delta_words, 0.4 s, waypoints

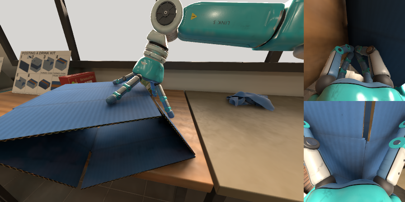R -43 127 270, -37 93 -9, 81 27 -52, 126, tips 0 -104 100, 104 0 100, 0 104 100, -104 0 100. L -242 193 221, 94 26 23, 1 -68 73, 8, tips 0 11 123, 11 0 123, 0 -11 123, -11 0 123. Base. Head 0 24. Camera 235, 0 41 91, 100 0 0

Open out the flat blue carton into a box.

R right 11 up 4 away 2 tipnear 1 tipleft 3t500499499i501500498m500502498r499500499 L right 17 away 5 tipaway 0 open 1t500500501i500500501m500500500r500500500 B500500500 E500500
